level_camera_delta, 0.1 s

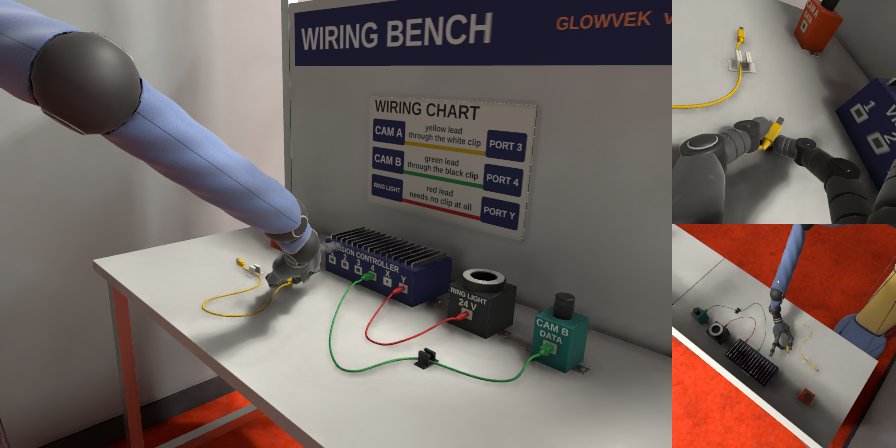R -101 480 1221, -12 56 82, 88 -32 35, 68, tips 0 -28 180, 15 127 155, -15 -1 168. Base. Camera 518, 0 28 96, 100 -1 0

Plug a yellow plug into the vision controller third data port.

R510486496494513479485t500510498i500501500m500486490 B500500500
